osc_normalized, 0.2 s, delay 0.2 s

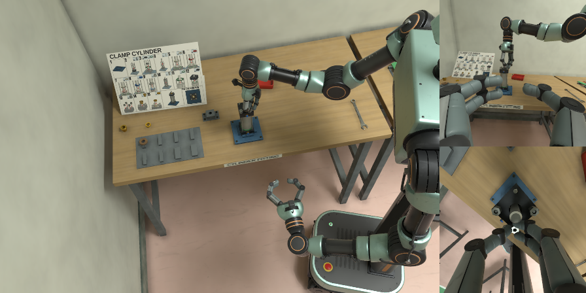R 592 -238 1045, 0 0 -100, -36 -93 0, 1, tips 0 -10 146, 12 8 146, -12 9 146. L 422 95 1080, 37 -92 11, -93 -37 0, 29, tips 0 24 129, 12 -23 131, -12 -23 131. Base. Camera 395 754 2317, 19 -52 -84, -97 -21 -9

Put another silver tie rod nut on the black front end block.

[0.005, -0.004, 0.000, -0.001, 0.000, -0.559, 1.00, 0.000, 0.000, 0.000, 0.000, 0.000, 0.000, 0.000, 0.000, 0.000, 0.000, 0.000, 0.000, 0.000, 0.000, 0.000, 0.54, 0.000, 0.000, 0.000, 0.000, 0.000, 0.000, 0.000, 0.000, 0.000, 0.000, 0.000, 0.000]
